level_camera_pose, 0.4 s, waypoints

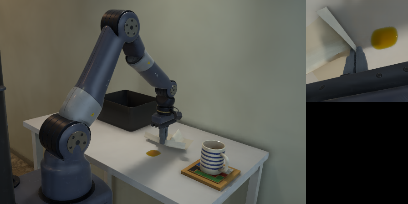R 66 501 1112, 1 100 0, -63 0 -78, 2. Base. Camera 534, 1 29 96, 100 -5 0
R516625528501600500437500422002 B500500500

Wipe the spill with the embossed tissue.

R510626519500600499437500423000
